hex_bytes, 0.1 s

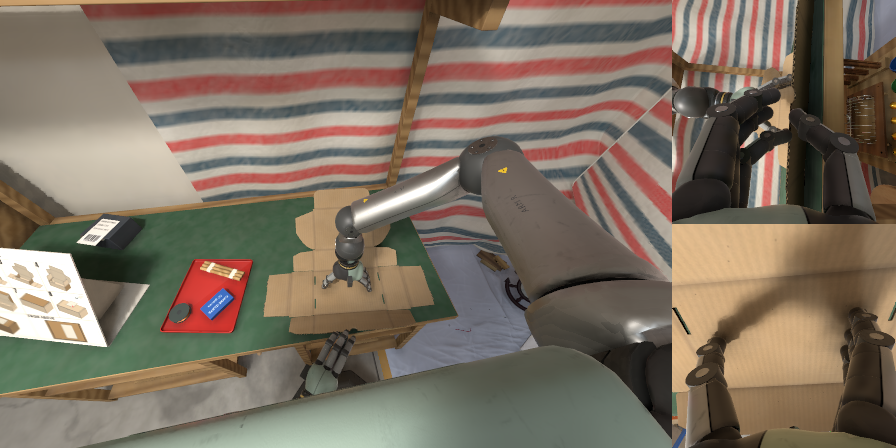R 37 709 330, 1 100 0, 100 -1 7, 126, tips 0 -76 145, 23 74 147, 0 74 146, -23 74 147. L 22 678 153, 51 3 86, 0 100 -3, 16, tips 0 15 145, 23 -13 147, 0 -20 149, -23 4 139. Base. Head -10 50. Camera 1467, 0 77 64, 100 0 0

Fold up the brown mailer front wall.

8008008008008008000008008008008008008008008008008008008008047E67DD800800800EC58008008008008008008008008008007CB81E800800800800800
